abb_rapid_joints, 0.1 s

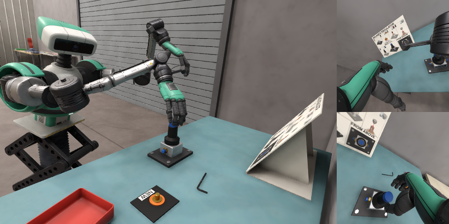R joints 107 14 -69 65 44 -106 78, 679 -100 154, 0 0 -100, 76 -64 0, 53, tips 15 14 124, 21 81 126, 4 83 125, -13 83 122, -28 84 109. L joints 105 19 -39 82 47 -115 37, 598 118 296, 0 0 -100, -100 0 0, 96, tips 15 12 123, 21 -106 124, 4 -106 125, -13 -107 122, -28 -104 102. Torso joints 154. Camera 849 -761 399, -27 91 -31, 95 31 7
T_ROB_R: MoveAbsJ [107.0,13.6,-69.3,64.7,44.1,-106.3,77.7], vmax, fine, tool0;
T_ROB_R: g_MoveTo 52.6;
T_ROB_R: Set_thumb [15.3,14.5,124.3];
T_ROB_R: Set_index [21.0,81.5,125.5];
T_ROB_R: Set_middle [4.2,82.6,125.2];
T_ROB_R: Set_ring [-12.6,82.7,121.7];
T_ROB_R: Set_little [-27.8,83.6,109.2];
T_ROB_L: MoveAbsJ [105.2,19.3,-39.2,82.1,47.0,-115.2,37.1], vmax, fine, tool0;
T_ROB_L: g_MoveTo 96.0;
T_ROB_L: Set_thumb [15.1,12.0,123.1];
T_ROB_L: Set_index [21.1,-105.7,124.2];
T_ROB_L: Set_middle [4.0,-106.2,125.3];
T_ROB_L: Set_ring [-12.6,-106.9,121.5];
T_ROB_L: Set_little [-28.1,-104.4,102.2];
Set_torso [154.5];

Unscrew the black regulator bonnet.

T_ROB_R: MoveAbsJ [106.0,13.7,-69.5,65.6,43.7,-106.1,78.6], vmax, fine, tool0;
T_ROB_R: g_MoveTo 51.4;
T_ROB_R: Set_thumb [15.3,13.2,124.3];
T_ROB_R: Set_index [21.0,80.2,125.5];
T_ROB_R: Set_middle [4.2,80.1,125.2];
T_ROB_R: Set_ring [-12.5,80.5,121.7];
T_ROB_R: Set_little [-27.8,82.7,109.1];
